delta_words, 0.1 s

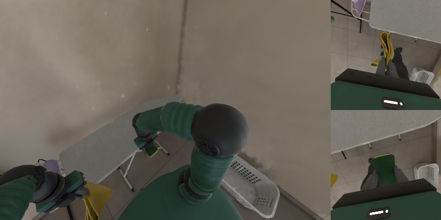R -95 630 260, 0 100 0, 74 0 67, 52. L -329 559 43, 0 100 0, 73 0 68, 8. Base. Head -43 49. Camera 841, 0 75 66, 100 0 0

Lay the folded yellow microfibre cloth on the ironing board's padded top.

R right 0 tipaway 0 close 1 L right 0 tipaway 0 close 4 B528451504
